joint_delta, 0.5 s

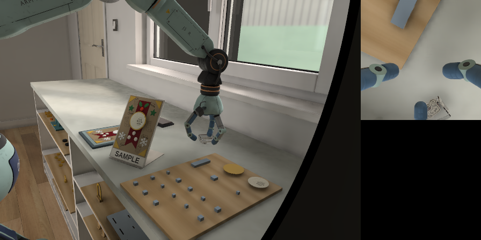R joints 13 51 70 3 51 -108, 585 -145 57, 0 1 -100, -5 100 1, 60, tips 0 -38 140, 33 19 139, -33 19 139. Torso joints 258. Base. Camera 60 -740 373, 55 78 -31, 83 -56 4

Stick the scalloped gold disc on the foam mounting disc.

R596539420512545400501t500500500i500500500m500500500 B500500500
